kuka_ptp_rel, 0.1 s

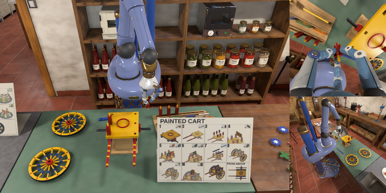R joints -27 10 -5 130 -2 41 110, 364 116 225, 0 -4 -100, 6 -100 4, 14, tips 0 -13 145, 13 7 147, -15 8 146. Torso joints 595. Base. Camera 1284 89 937, -80 1 -60, 3 100 -2

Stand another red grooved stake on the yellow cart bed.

PTP_REL {A1 2.36, A2 -0.68, A3 -1.49, A4 0.26, A5 -0.03, A6 0.26, A7 -3.35}
GRIP(0.0)
